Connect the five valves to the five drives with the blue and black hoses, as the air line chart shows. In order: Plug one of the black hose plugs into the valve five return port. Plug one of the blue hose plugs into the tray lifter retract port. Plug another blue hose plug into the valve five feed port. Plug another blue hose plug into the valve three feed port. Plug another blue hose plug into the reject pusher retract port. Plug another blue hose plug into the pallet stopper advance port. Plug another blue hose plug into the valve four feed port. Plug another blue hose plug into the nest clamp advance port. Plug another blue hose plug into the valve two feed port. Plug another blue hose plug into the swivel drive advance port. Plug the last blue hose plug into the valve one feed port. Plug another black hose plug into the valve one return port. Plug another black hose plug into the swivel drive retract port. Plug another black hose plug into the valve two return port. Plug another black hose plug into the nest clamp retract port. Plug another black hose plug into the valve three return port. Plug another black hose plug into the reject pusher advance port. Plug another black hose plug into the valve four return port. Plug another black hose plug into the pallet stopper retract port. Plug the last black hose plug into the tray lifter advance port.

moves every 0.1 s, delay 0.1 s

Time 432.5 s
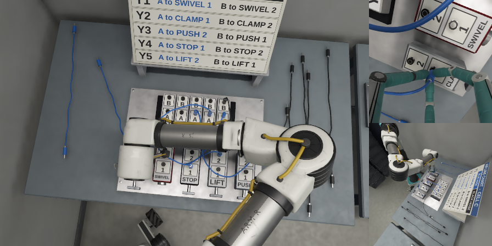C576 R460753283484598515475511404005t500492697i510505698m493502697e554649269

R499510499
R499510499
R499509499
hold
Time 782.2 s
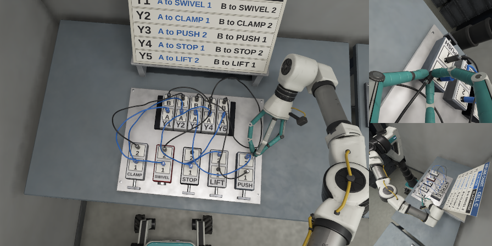C576 R556757290470566431407463504007t500490697i508504698m490505698e586678255

R498497499i490497497m512495496
Rt500505498i489498496
Rm511494496
hold
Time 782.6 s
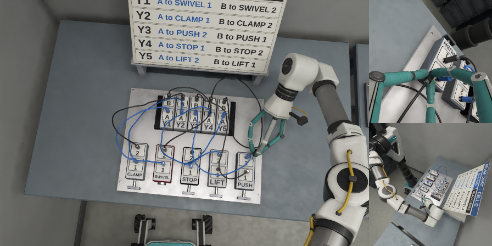C576 R556756290470566431407463504008t500490697i509504698m490506698e586677255

hold
Rm511493495
Ri489498496
hold
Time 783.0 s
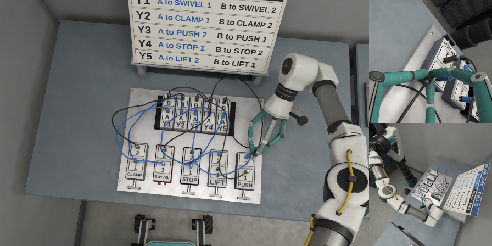C576 R556756290470566431407463504008t500490697i508504698m490505698e586677255

hold
R499491499503498499500m512494496
R499483500506496498500
R500472502510493497500
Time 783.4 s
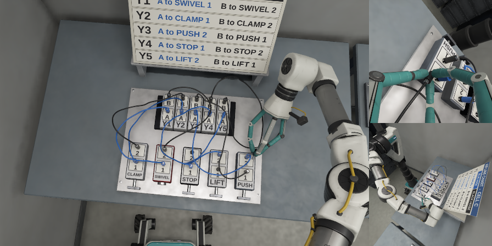C576 R556755290471567431407463503008t500490697i508504698m489505698e586677255

R500465502512491496500i489498496
R498462502514489496500m512494495
R496464501514488497500
R492469500514488498500
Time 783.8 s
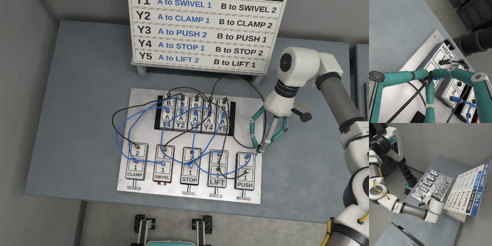C576 R556745291482577439406468487008t500490697i508505698m489505698e593667252

R490473499514488499500m513494495
R488475499514488499500
R488475498514487499500t499505499m513493495
R487475498514487499500
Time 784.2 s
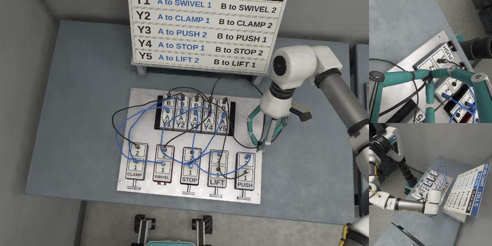C576 R554736292491587451409473469008t500490697i508505698m489505698e598658248

R488476497514487499500i490498497
R488476498514487500500
R488475499514487500500
R487475499514487500500e508483488
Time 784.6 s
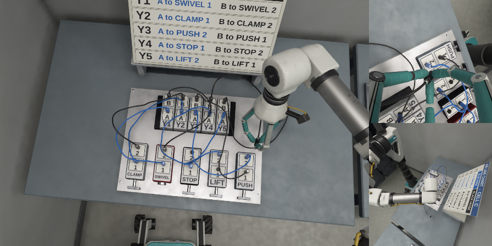C576 R551729293498594466415480451008t500489698i508505698m489505698e601652244

R487477497514488500500t499505498
R485480496514488501500
R483482496513487502500
R480486495513487503500t499504499m514493495
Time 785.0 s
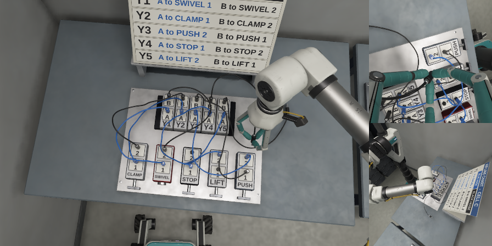C576 R547722294502598482423490437008t500489697i508505698m489505698e604647240

R476490494513487505500
R476492494513487505500
R476493493513487506500t499505498i491498497m514493494
R476492494513487506500t499505498
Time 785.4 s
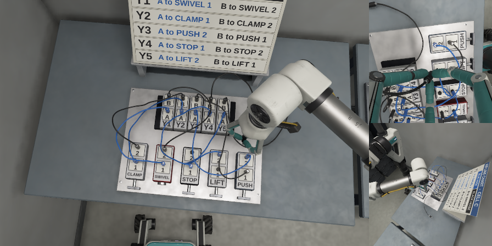C576 R539719293498600497435497424008t500489698i508505698m490505698e607645237

R475493494512487506500t499505498
R475492494513487506500t499505498
R476493494513486506500t499505498
R477494494513487506500t499505499
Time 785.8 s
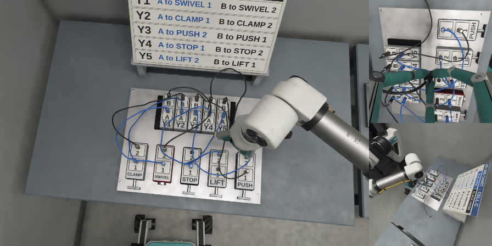C576 R531717292491599512447505415008t500489697i508505698m490505698e609646233

R476498494512487506500
R474506496511489505500e505505494
R471515497509490505500
R470524498508491504500
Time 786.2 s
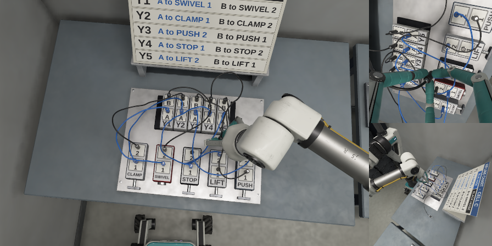C576 R522717292482596523459514410008t500489698i508505698m490504698e612647230

R470532498507493503500
R476537499505495503500
R482540499504496502500
R489543498
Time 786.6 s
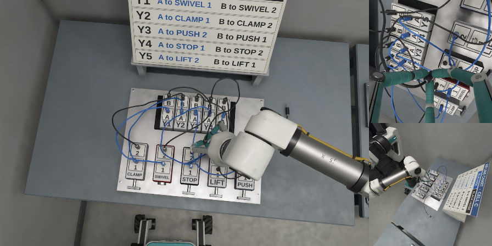C576 R513728292476593528466519408008t500489698i508505698m490504698e610651234

R492543497e497516505
R491538495
R488529495
R485519493t500508497i488493495m512494496
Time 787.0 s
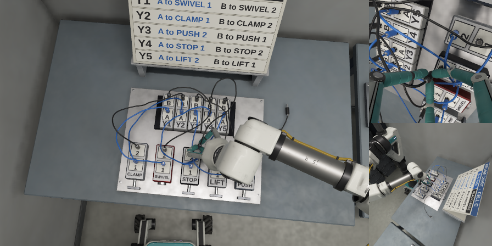C576 R510742291475592529468521408008t500489698i508505698m490504698e608657237

R485510494
R488504495
hold
hold
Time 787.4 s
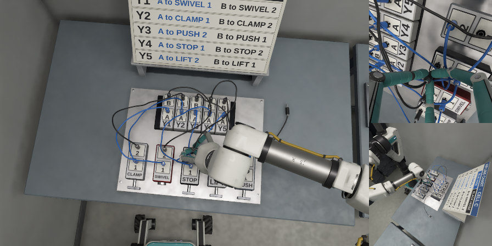C576 R505746290475592529468521408007t500489698i508504698m490505698e605659240

hold
R498500496500500497500
R497501494500500495500
R495502492500500493500
R495502493500500493500
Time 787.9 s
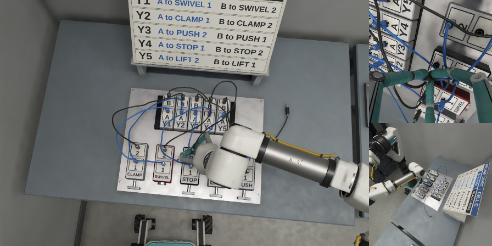C576 R505747289477593529468521408007t500489698i508504698m490505698e604659242

R497501494500500494500
hold
hold
R499499499
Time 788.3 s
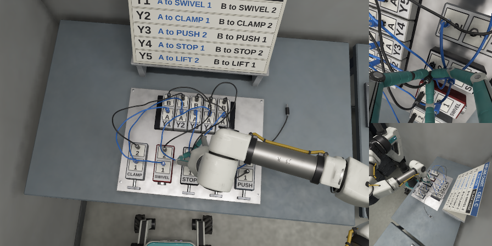C576 R505748287484594529469523408007t500489698i507504698m490505698e600658246

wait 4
R499499500
hold
hold
hold
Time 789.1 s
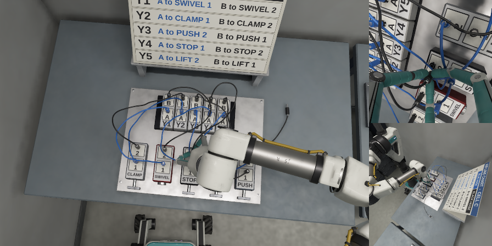C576 R505748287484594529470524408007t500489698i507504698m490505698e600658246

R500502500
R502505502500500499500
R503507504
R501507504
R498505504
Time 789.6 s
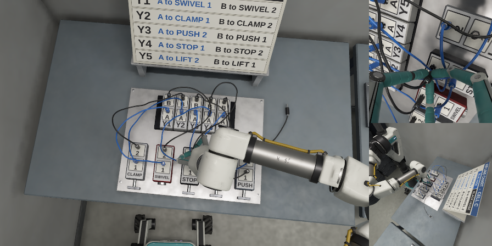C576 R506749288485594529470524408007t500490698i507504698m490505698e600658246

R495502503
R494500503
R493499502
hold
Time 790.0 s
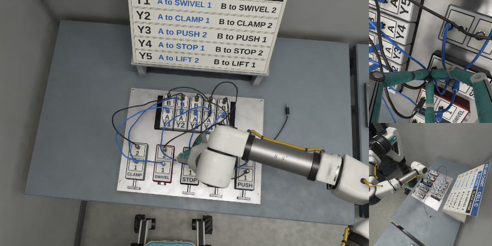C576 R505751290485594529470524408007t500490698i507504698m490505698e599659247

hold
hold
hold
R500497499
R501496498
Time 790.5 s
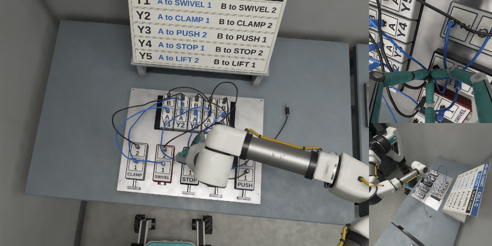C576 R504751290485594529470524408007t500490698i507504698m490505698e598659248

R502496497
R503497497
hold
hold
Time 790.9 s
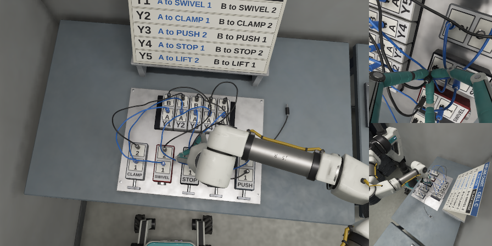C576 R505750290485594529470524408007t500490698i507504698m490505698e599659247

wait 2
R500500499
hold
R500501499
R498502499e501498499
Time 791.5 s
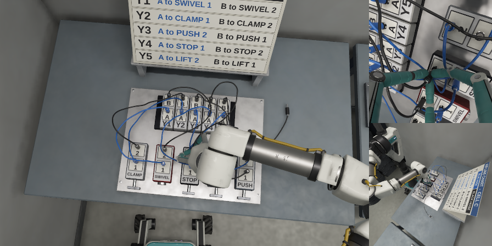C576 R505750290485594529470524408007t500490698i507504698m490505698e599659247

R498502499
R497502499
hold
R499501499
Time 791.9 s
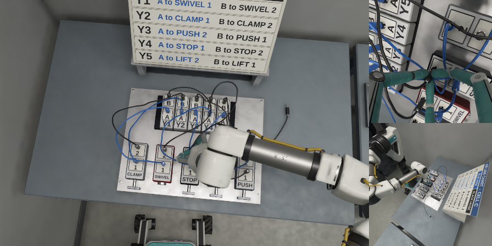C576 R505751290485594529470524408007t500490698i507504698m490505698e599659247

R500500499
hold
R500500498
R500500498
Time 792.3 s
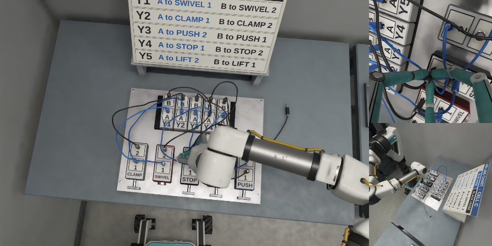C576 R505751290485594529470524408007t500490698i507504698m490505698e599659247

hold
R500501499
R499501499
hold
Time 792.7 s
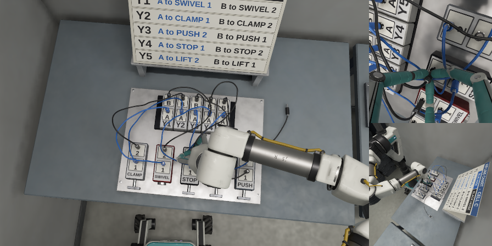C576 R505752289485594529470524408007t500490698i507504698m489505698e599659247

Rt500509497i488493495m514494495
Rt500510497i486492494m516492494
Rt500512496i484491493m518491493
Rt500513495i483491492m519491492
hold
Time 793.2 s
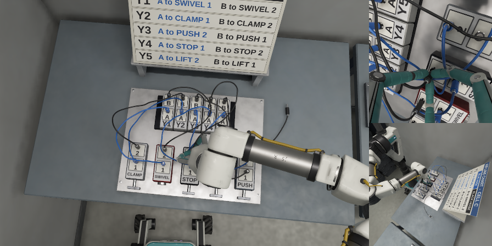C576 R505752289485594529470524408006t500490698i507503698m490505698e599659247

hold
R498502500t500515494i479488490m523488490
R498504500t500516494i478488490m524488490
R498506500
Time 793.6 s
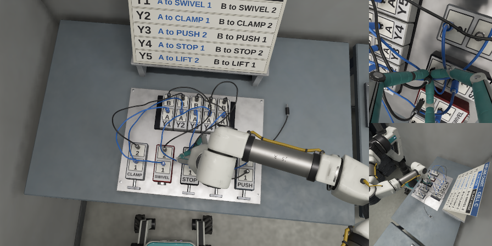C576 R505752289485594529470524408006t500490697i507503698m490505698e599659247

R499506500
Rm524487489
R499503499
hold
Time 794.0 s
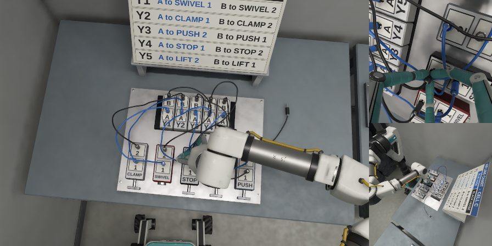C576 R505753290485594529470524408006t500491697i506503697m490505698e599660247

hold
R498505499t500519492i475486487m528486487
R498508500t500520492i474485487m529485487
R499509500m529485486
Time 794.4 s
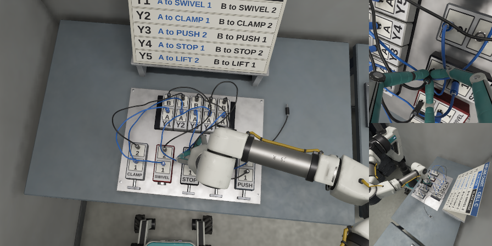C576 R505753289485594529470524408005t500491697i506503697m489504698e599660247

R499510500
hold
hold
hold
R499503500t500519493i475486488m528486488
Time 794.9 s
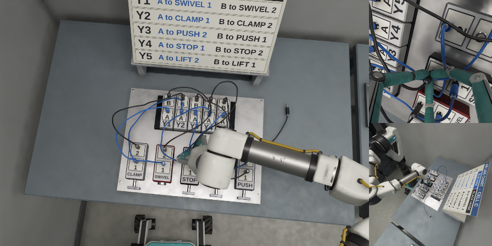C576 R505755289485594529470524408005t500491697i506503697m489504698e598661247

R498500500t500518493i476487488m527487488
R498497500i477487489m526487488
R499495499
R499495499t500517494m525488489
R499495499500500500500t500513495i482490491m521490491
